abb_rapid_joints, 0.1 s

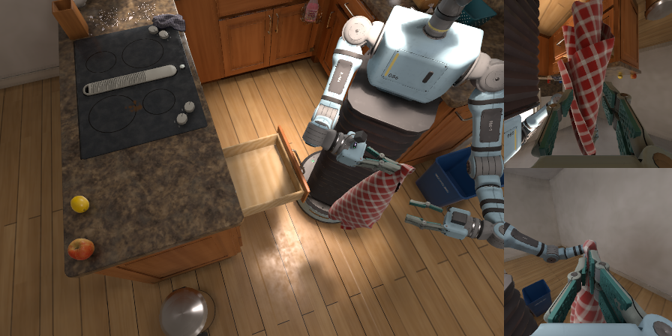R joints 43 -3 93 85 -97 138, 434 35 1272, -6 99 -11, 100 5 -5, 4. L joints 32 29 65 97 -104 -85, 434 199 1078, 0 -94 -33, 100 1 0, 50. Torso joints 472. Camera 923 -159 1970, -39 -20 -90, -45 89 0
T_ROB_R: MoveAbsJ [43.1,-3.4,92.6,84.6,-96.8,138.4], vmax, fine, tool0;
T_ROB_R: g_MoveTo 3.5;
T_ROB_L: MoveAbsJ [32.3,29.1,64.7,97.1,-104.3,-84.6], vmax, fine, tool0;
T_ROB_L: g_MoveTo 50.1;
Set_torso [471.6];

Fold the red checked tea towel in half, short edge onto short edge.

T_ROB_R: MoveAbsJ [41.3,-3.5,90.7,85.5,-97.3,134.6], vmax, fine, tool0;
T_ROB_R: g_MoveTo 5.3;
T_ROB_L: MoveAbsJ [34.5,29.1,64.2,99.6,-106.7,-82.9], vmax, fine, tool0;
